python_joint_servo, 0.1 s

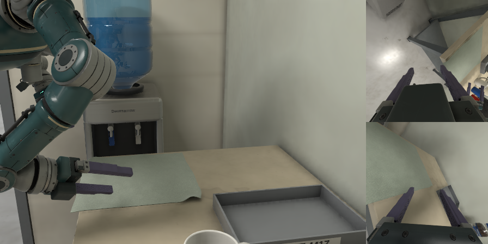R joints -34 65 -92 99 -82 -110 -73, 37 -366 79, 89 -28 -37, 6 -72 69, 69. L joints 39 52 -76 124 65 -57 79, 212 60 65, -5 -50 -86, 26 -84 47, 71. Torso joints 688. Camera -412 -857 409, 78 55 -30, 58 -81 0
right.servo_j([-0.585, 1.128, -1.603, 1.723, -1.439, -1.917, -1.268])
right.gripper.move(0.069)
left.servo_j([0.682, 0.912, -1.333, 2.160, 1.133, -0.994, 1.377])
left.gripper.move(0.071)
torso.move(0.688)

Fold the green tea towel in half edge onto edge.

right.servo_j([-0.660, 1.106, -1.572, 1.632, -1.561, -1.880, -1.325])
left.servo_j([0.625, 0.878, -1.332, 2.122, 1.113, -0.900, 1.393])
left.gripper.move(0.070)
